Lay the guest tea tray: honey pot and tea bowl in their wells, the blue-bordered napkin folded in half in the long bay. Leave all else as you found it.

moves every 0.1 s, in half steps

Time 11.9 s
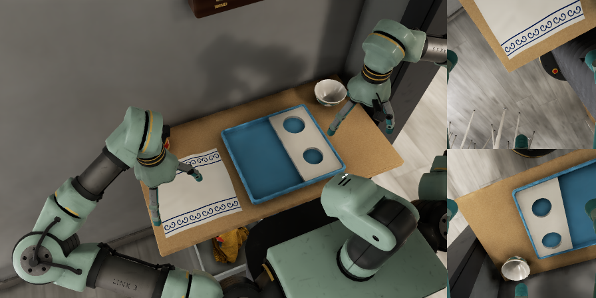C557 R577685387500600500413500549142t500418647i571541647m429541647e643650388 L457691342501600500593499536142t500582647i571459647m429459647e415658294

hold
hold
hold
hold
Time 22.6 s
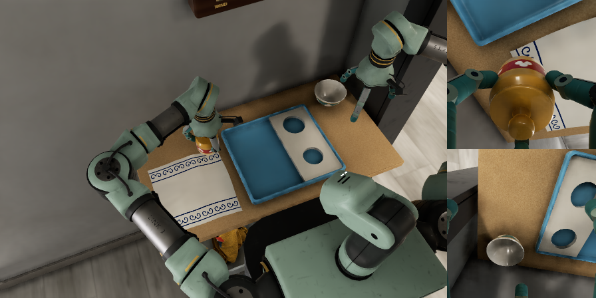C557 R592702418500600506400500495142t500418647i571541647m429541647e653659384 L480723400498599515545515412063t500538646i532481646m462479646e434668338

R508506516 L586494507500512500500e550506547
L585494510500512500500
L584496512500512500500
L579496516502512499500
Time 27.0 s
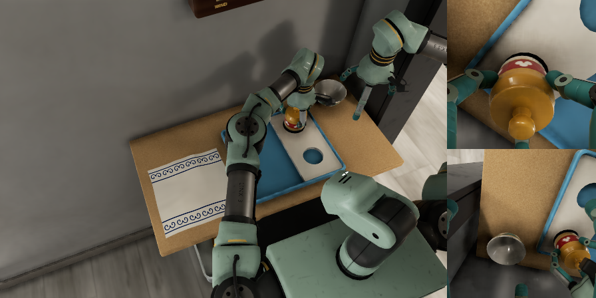C557 R593703421500600507400500491142t500418647i571541647m429541647e653659384 L549733429503600508509508401063t500538646i532482646m462479646e505674366

L498496494493500503500e542516497
L500498494494500502500
L500502494
L500502494
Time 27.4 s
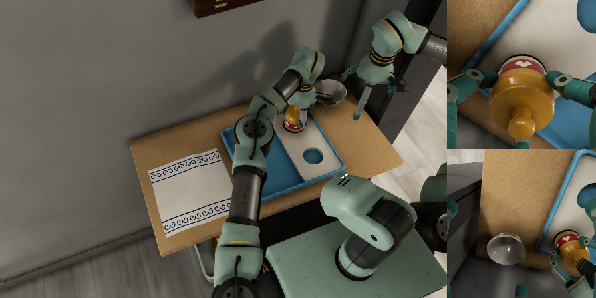C557 R593703421499600507400500491142t500418647i571541647m429541647e653660384 L550734428501600505509505401063t500538646i532482646m462479646e510676365

L496502495
L498506494t499482494i478510492m530517488
L496506495
L499506496
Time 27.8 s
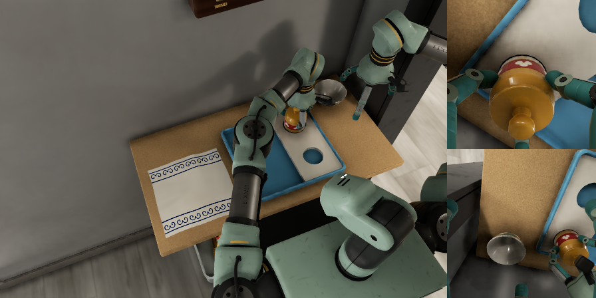C557 R592703421500600507400500491142t500418647i571541647m429541647e653660384 L550735428501600505509505401063t500538646i532482646m462479646e509677366

L499504496500500500500t499482495m528516490
L498504494
L498504494
L498504494
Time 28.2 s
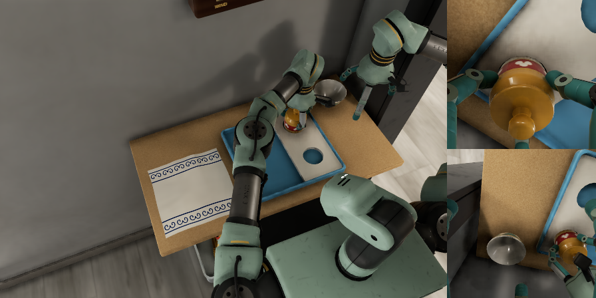C557 R593703421500600507400500491142t500418647i571541647m429541647e653660384 L550736428501600505509505401063t500538646i532482646m462479646e510678366

L498504494t499482495i479509493m529516489
L498504494
L498506494
L498506494
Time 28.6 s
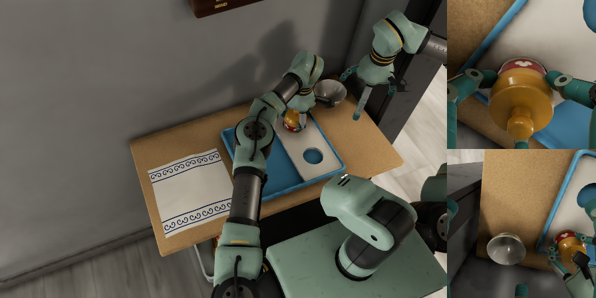C557 R593703421500600507400500491142t500418647i571541647m429541647e653660384 L550738428501600505509505401063t500537646i532481646m463478646e510679366

L498494494
L498494494
hold
hold
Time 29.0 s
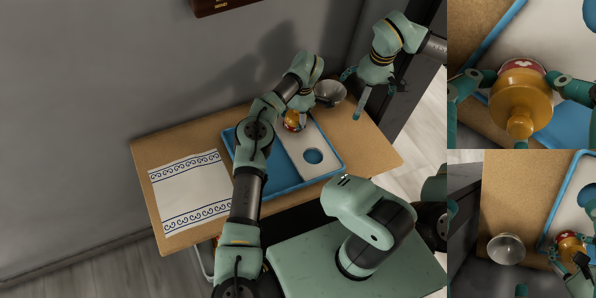C557 R593703421500600507400500491142t500418647i571541647m429541647e653660384 L550737428501600504509504401063t500537646i533481646m463478646e510679366

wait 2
Lt499485496i481508494m524515492
L498500494t500494499i492503498m510506498
Lt500501500i501500500m500499500
Lt500502500i502499500m499499500
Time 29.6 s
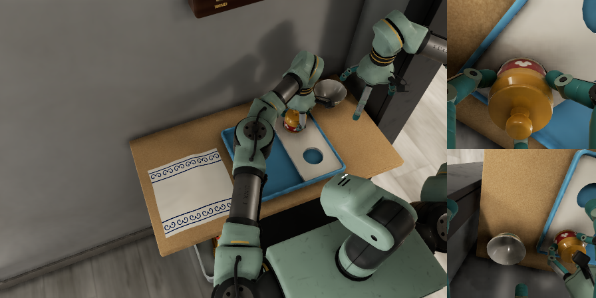C557 R593703421500600507400500491142t500418647i571541647m429541647e653660384 L550738428501600505509505401065t500538646i534481646m462477646e510679366

Lt500503500i502499500m498499500
Lt500504500i502498500m497499500
Lt500510500i509495500m492496500
Lm493497500
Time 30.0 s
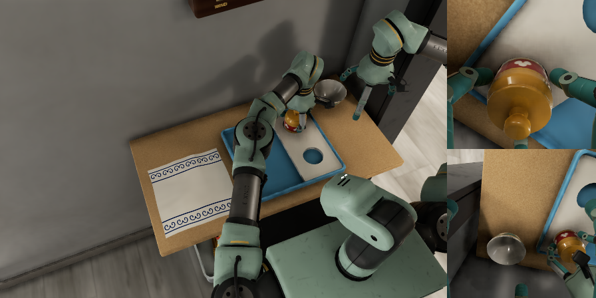C557 R593703421500600507400500491142t500418647i571541647m429541647e653660384 L549738428501600505509505401073t500543646i537478646m459475646e509679366

Li506496500m497499500
Lt500503501m501501500
hold
Lt500505500i504498500m498499500
Lt500510500i509495500m492496500
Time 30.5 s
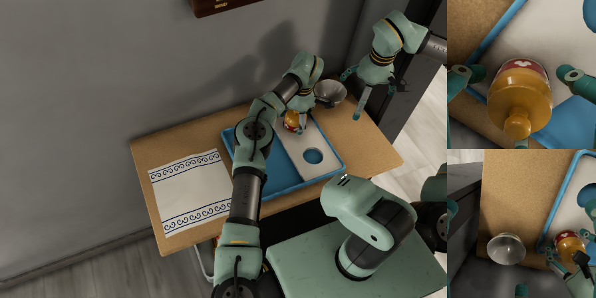C557 R593703421500600507400500491142t500418647i571541647m429541647e653660384 L549738428501600505509505401088t500552647i545474646m455474646e509679366

hold
hold
hold
hold
L497494497
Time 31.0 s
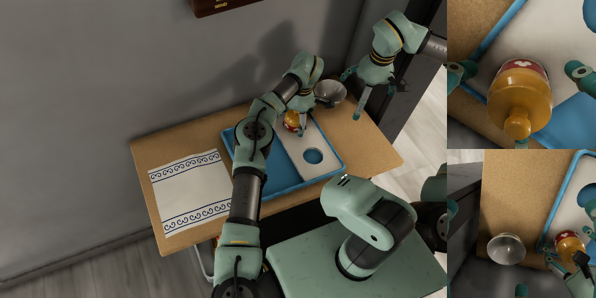C557 R593703421500600507400500491142t500418647i571541647m429541647e653660384 L549738428501600505509505401103t500560647i552470646m448470646e509679366

L497480497e512502497
L496462495
L497438493500498500500
L496418489502494499500
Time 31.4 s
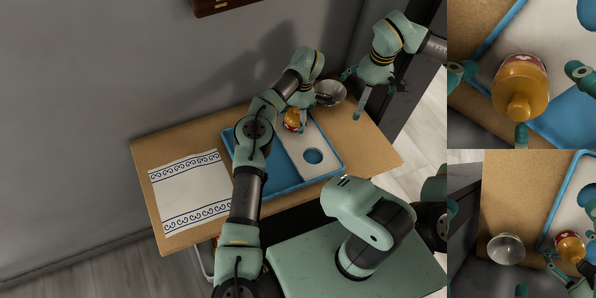C557 R593703421500600507400500491142t500418647i571541647m429541647e653660384 L549732428501600505510505401104t500560647i552470646m448470646e510677366

L489408477504486499500
L482412464507476497500
L467430455506468498500
L457450455504466499500t500499500i499500500m501500500e418482498
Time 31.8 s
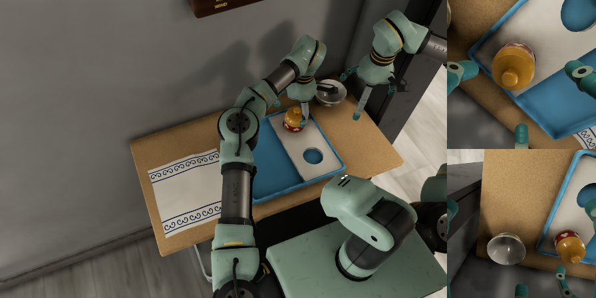C557 R593703421499600507400500491142t500418647i571541647m429541647e653660384 L547720425501600508520508402104t500560647i552470646m448470646e501668365

L446466455499466498500
L437474454499466498500t500499500i499501500
L425478450499464498500
L415478447499464498500i499501500m501501500
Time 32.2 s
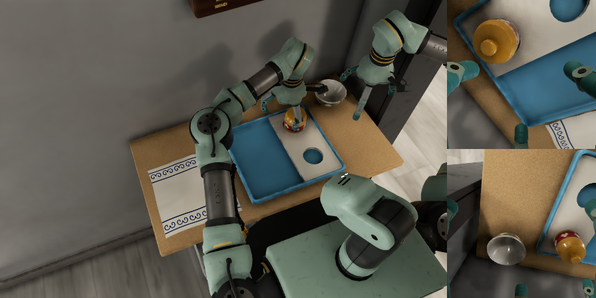C557 R593703421500600507400500491142t500418647i571541647m429541647e653660384 L536715417501600509541508409102t500559647i551471646m449470646e486667364

L408480446497464499500t500495500i494504500m507504500
L406484446497466499500t500498500i498501500m502501500
L405486445497466499500t500494500i492505500m508505500e409504471
L406488446497466499500t500499500i501499500m499499500
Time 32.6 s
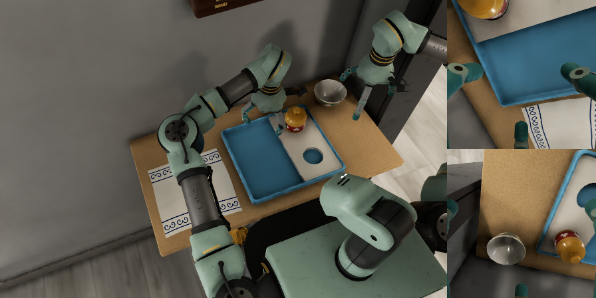C557 R592703421499600507400500491142t500418647i571541647m429541647e653660384 L522712410500600508556507418094t500556647i547473646m453473646e469666360

L409490448497464499500t500501500i501499500
L411490453497464499500t500501500i502499500m497499500
L414490456498466501500
L414492461496466500500m501501500
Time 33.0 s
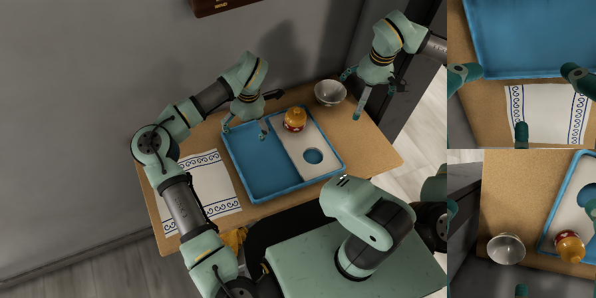C557 R592702421499600507400500491142t500418647i571541647m429541647e653660384 L507711402499600507572506431094t500555647i548473646m452473646e455667353

L414494461496468500500t500499500e435508461
L413496463496468500500i499500500m501500500
L410496467497468499500t500495500i493504500m506503500
L407498470497466499500t500497500i497501500m502501500
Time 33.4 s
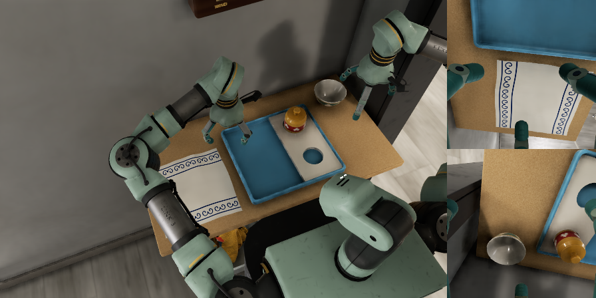C557 R593703421500600507400500491142t500418647i571541647m429541647e653660384 L491710396498600505584504447088t500553647i545474646m455474646e444668346

L406496472497466499500t500493500i491505500m509505500
L406496474496468500500t500499500i501500500m501500500
L407494476495468498500i501500500e452506454
L408494478497468497500t500501500i502499500m498499500
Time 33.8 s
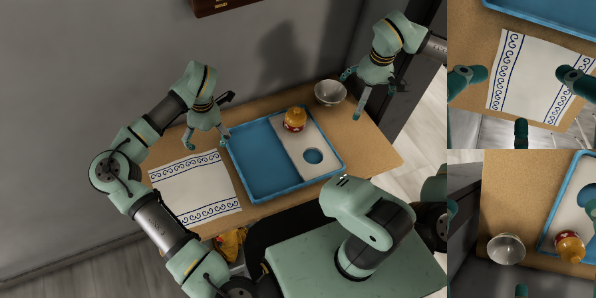C557 R593703421500600507400500491142t500418647i571541647m429541647e653660384 L476710392499600502593502463083t500550647i543475647m458475647e435668338

L406494479497468497500t500499500
L407496481497470499500t500499500i499500500m501501500
L419496484496474500500t500496500i494503500m506504500
L435496489497480499500t500499500i499501500m501500500
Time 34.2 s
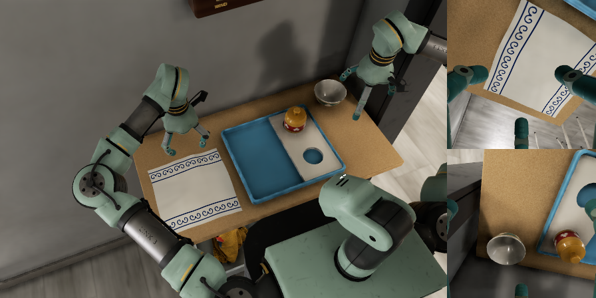C557 R592703421500600507400500491142t500418647i571541647m429541647e653660384 L463710390500600501597500477081t500549647i542475647m458476647e428668331

L460496492497486499500
L481498495i502499500
Lm498499500
hold
hold
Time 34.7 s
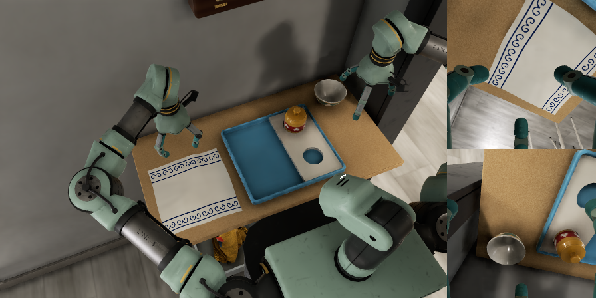C557 R592703421500600507400500491142t500418647i571541647m429541647e653660384 L458710389500600499599500484081t500548647i542476647m458476647e426668328

hold
hold
L502498499
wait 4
R497502508
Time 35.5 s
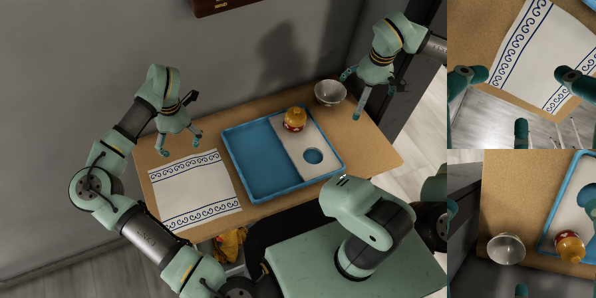C557 R592703421500600507400500491142t500418647i571541647m429541647e653660384 L458710389500600499599500483081t500548647i542476647m458476647e426668329

R491506521500498500500t500501500i499500500m501500500
R485514538497496499500t500504501i494497502m506497502
R482520552t500501500i499500500m501500500
R480526559496496500500t500505502i493496503m507496503
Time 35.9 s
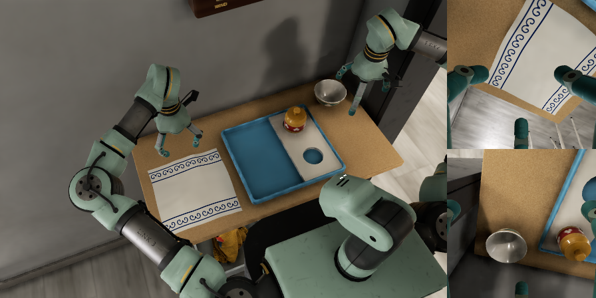C557 R590705427500600505401500489141t500420647i568539648m432539648e649660386 L458710389500600499599500483081t500548647i542476647m458476647e426668329

R481528561498496501500t500499499i502501499m498501499
R480530559498496501500t500504501i496497501m504497501
R482532554500496500500t500499499i502501498m498501498
R482536552499496498500t500504501i495497501m505497501
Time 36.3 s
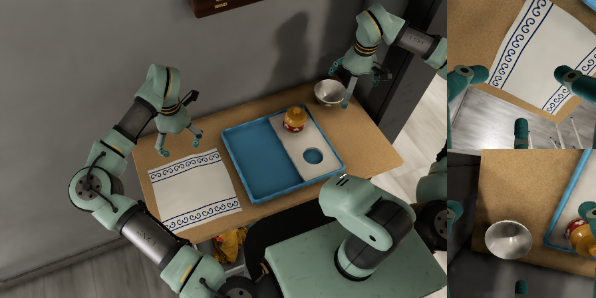C557 R587711437500600504401500487137t500423647i566538648m434538648e643662391 L458710389500600499599500483081t500548647i542476647m458476647e426668329

R484538551t500498499i503502499m497502499
R483540550500498500500t500499499i502501499m498501499
R485540549
R486542546
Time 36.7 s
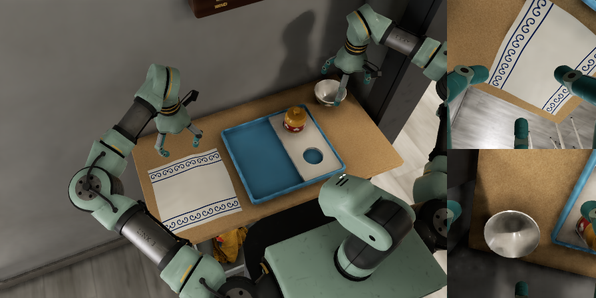C557 R585717445500600503401500486139t500422647i567539647m433539647e636665395 L458710389500600499599500483081t500548647i542476647m458476647e426668329

R488542546500500500500t500501500
R486546542
R487548539
R486552531
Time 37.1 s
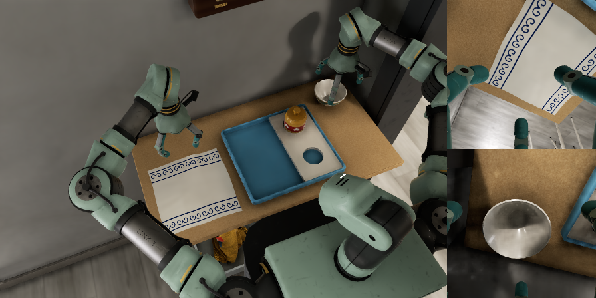C557 R582726453500600502401500486139t500423647i567539647m433539647e630669398 L458710389500600499599500483081t500548647i542476647m458476647e426668329

R492556523
R494558513
R498560507
R499554503
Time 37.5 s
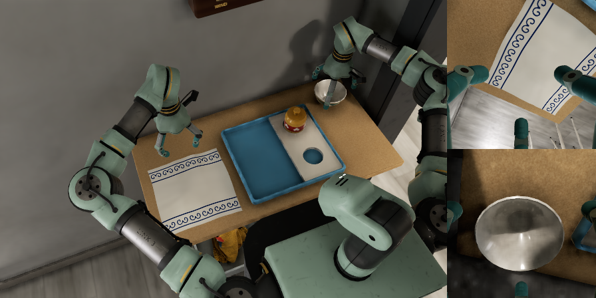C557 R582736456500600502401500486139t500423647i567539647m433539647e627675400 L458710389500600499599500483081t500548647i542476647m458476647e426668329

R498546501
R497528499
hold
R499500498
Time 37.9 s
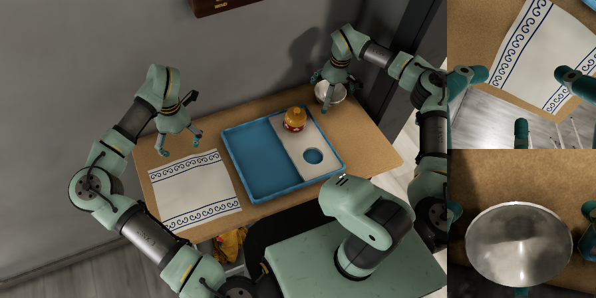C557 R581741456500600503401500486139t500423647i567539647m433539647e627679400 L458710389500600499599500483081t500548647i542476647m458476647e426668329

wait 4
Rt500504500i497498500m503498500
Rt500505500i496498500m504498500
Ri496498500m504498500
Rt500503500i496498500m504498500
hold
Ri501500500m499500500
Rt500502501i495497501m505497501
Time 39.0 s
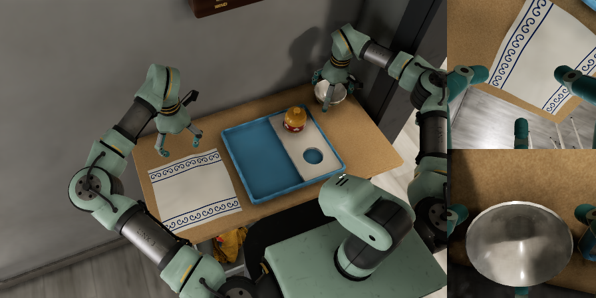C557 R581741456500600503401500486126t500429647i561536647m439536647e627679400 L458710389500600499599500483081t500548647i542476647m458476647e426668329

Rt500501500i499500500m501499500
Rt500503501i494497501m506497501
Rt500499499i502501499m498501499
Rt500504501i495497501m505497501
Rt500501499i500500499m500500499
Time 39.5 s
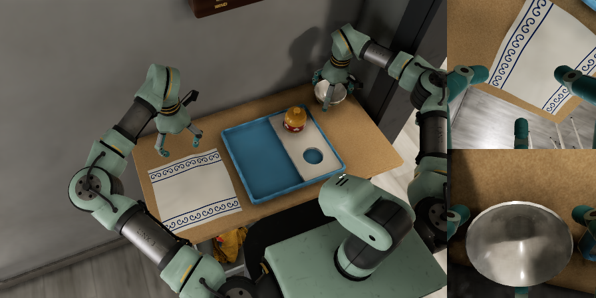C557 R581741456500600503401500486121t500431647i559534647m441534647e627679400 L458710389500600499599500483081t500548647i542476647m458476647e426668329

Rt500504499i498499499m502499499
Rt500503499i499499499m501499499
Rt500505501i495497501m506497501
Rt500501500i499499500m501499500
Rt500502500i495497500m505497500
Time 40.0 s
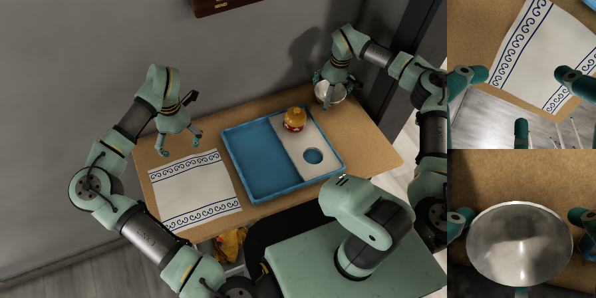C557 R581741456500600503401500486108t500437647i553531647m447530647e627679400 L458710389500600499599500483081t500548647i542476647m458476647e426668329

Ri499499499m501500499
Rt500503500i498499500m502499500
Rt500502500i497499500m503499500
Rt500508500i490494500m510494500
Rt500501500i498499500m502499500
Rt500505500i493496500m507496500
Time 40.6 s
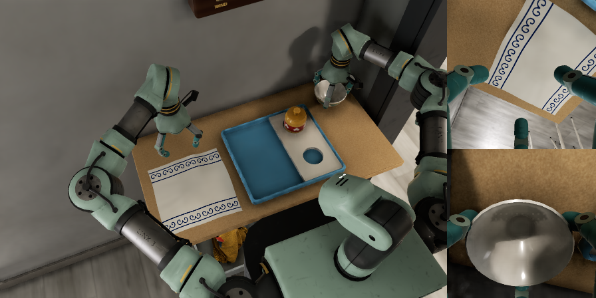C557 R581741456500600503401500486097t500441647i548528647m452528647e627679400 L458710389500600499599500483081t500548647i542476647m458476647e426668329

Rt500509500i489494499m512492499
Rt500513500i485491499m516490499
hold
Rt500516499i483490498m518488498
hold
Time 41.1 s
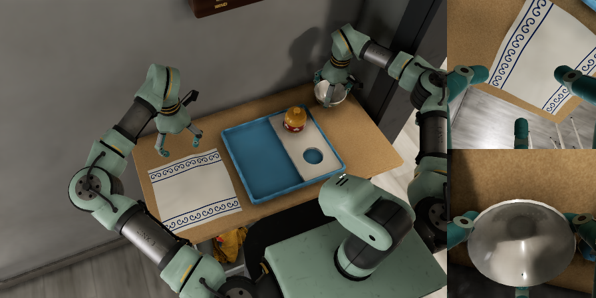C557 R581741456500600503401500486092t500445646i545527647m454528647e627679400 L458710389500600499599500483081t500548647i542476647m458476647e426668329

hold
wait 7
R501482497
R503466497
R503450492
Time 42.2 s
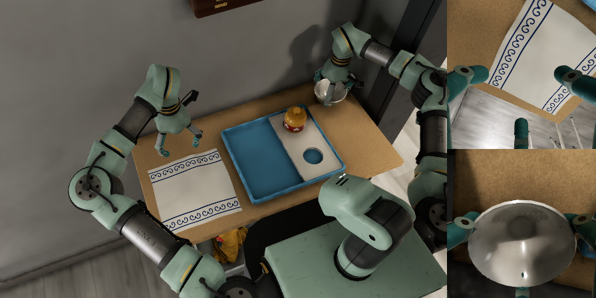C557 R581738456500600503401500486091t500445646i545527647m454528647e627678400 L458710389500600499599500483081t500548647i542476647m458476647e426668329

R507444484500498500500
R510448466500494500500
R514454447500488500500
R517466427500482500500
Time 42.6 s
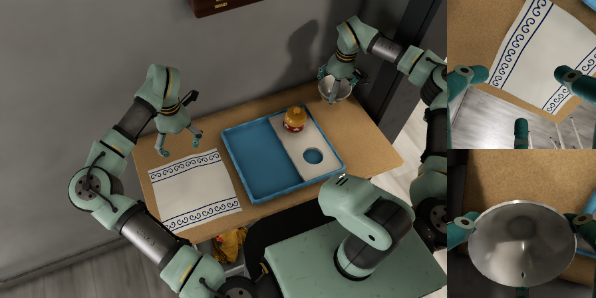C557 R583730451500600503402500482091t500445646i545527647m454528647e631673398 L458710389500600499599500483081t500548647i542476647m458476647e426668329

R517472416498478501500
R516480410498476501500
R513482411498476501500
R507486414497474499500
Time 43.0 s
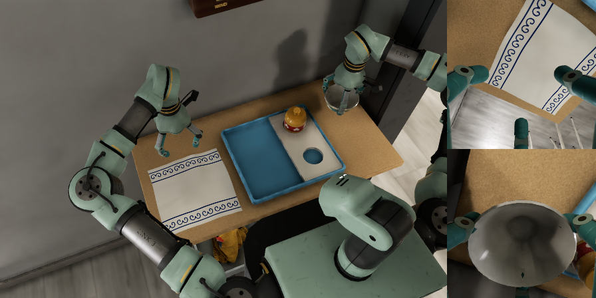C557 R586728437499600503405500469091t500445646i545527647m454528647e641672394 L458710389500600499599500484081t500548647i542476647m458476647e426668329

R500486416497474499500
R493488415497472499500
R488492414497472499500
R481494413497470499500
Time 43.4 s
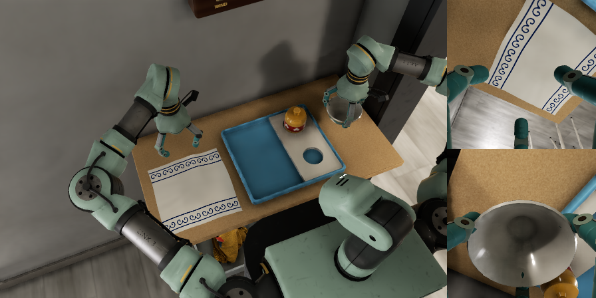C557 R585726425499600502410500456091t500445646i545527647m454528647e647671390 L458710389500600499599500483081t500548647i542476647m458476647e426668329

R475494415497470499500
R469494420497470499500
R463496427497470499500
R453498435498470501500
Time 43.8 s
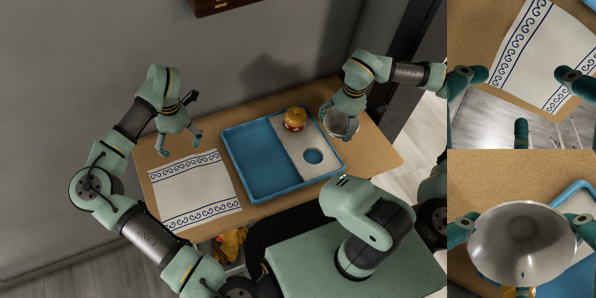C557 R579726411500600501420500440091t500446646i545527647m454528647e647671390 L458710389500600499599500483081t500548647i542476647m458476647e426668329

R444502440498468501500
R438504445500468500500
R434506446500470500500
R437510449500476500500i483489497m518486497
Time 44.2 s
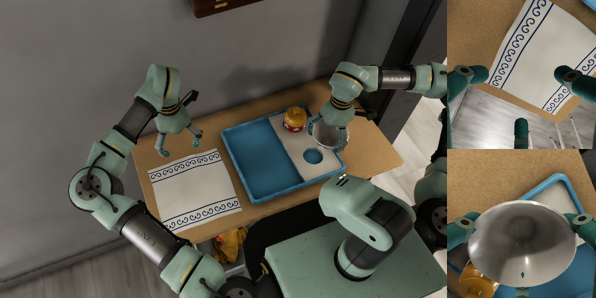C557 R569727402500600501432500427091t500446646i545527647m454528647e640671394 L458710389500600499599500483081t500548647i542476647m458476647e426668329

R441516454500482500500
R455524466e454510520
R466526479
R481518490
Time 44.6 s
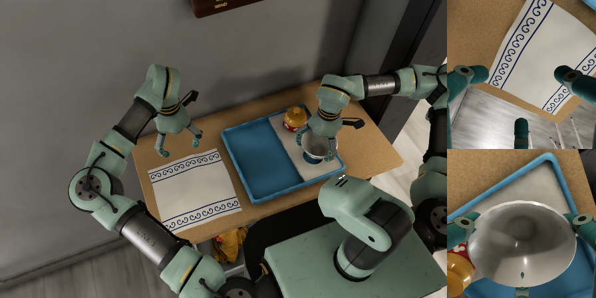C557 R562731398500600501436501423091t500445646i545527647m454528647e632672398 L458710389500600499599500483081t500548647i542476647m458476647e426668329

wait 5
R499498498
hold
hold
R499500498
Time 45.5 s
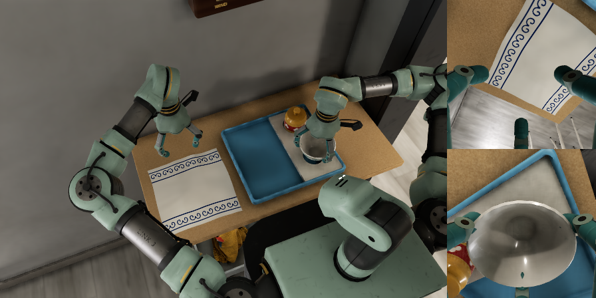C557 R561732397500600500436500423091t500445646i545527647m454528647e631673398 L458710389500600499599500483081t500548647i542476647m458476647e426668329

R497504497
R495508498499498503500
R497508497
R499508498
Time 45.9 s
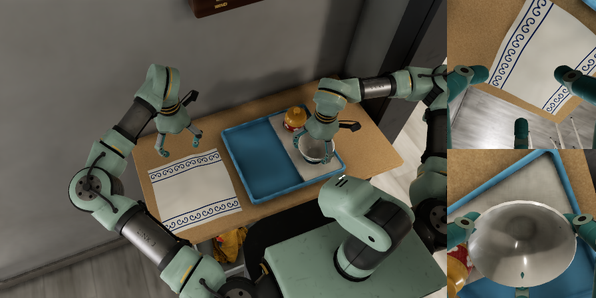C557 R560734397499600500437500423091t500445646i545527647m453528647e631674398 L458710389500600499599500483081t500548647i542476647m458476647e426668329

R501508497500500500500t500513500m518488498
R501508497
R499508496
R499508496
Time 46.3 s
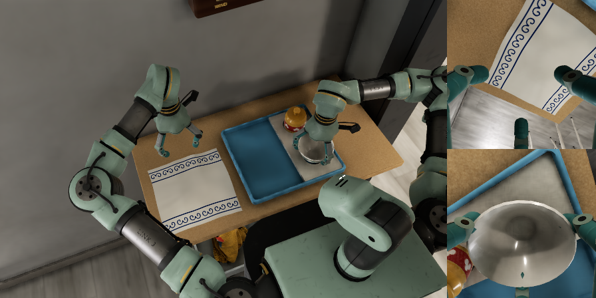C557 R560735397499600500437499423091t500445646i545527647m454528647e631675398 L458710389500600499599500483081t500548647i542476647m458476647e426668329

R499508498
R501508497
R501508497
R501508497
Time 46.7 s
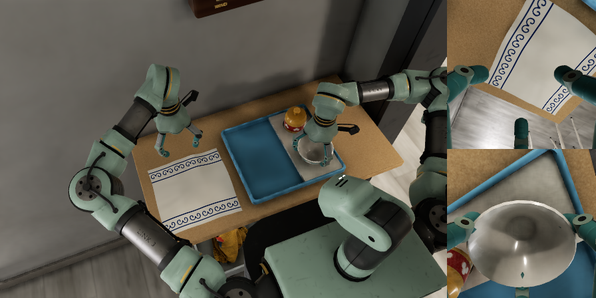C557 R560737397499600500437499423091t500445646i545527647m454528647e631676399 L458710389500600499599500483081t500548647i542476647m458476647e426668329

R501508497
R502506499
R502508499
R502508499
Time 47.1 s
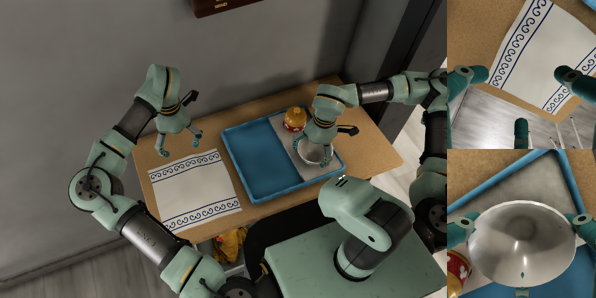C557 R560739397499600500437499423091t500445646i545527647m454528647e631677399 L458710389500600499599500483081t500548647i542476647m458476647e426668329

R501508497
R501496497
hold
hold
